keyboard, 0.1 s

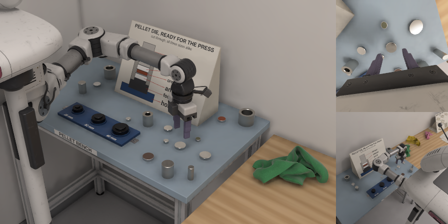R 48 917 1329, 0 100 1, 47 1 -88, 56. Base. Camera 992, 0 54 84, 100 0 0

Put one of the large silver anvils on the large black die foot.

> a1 f13
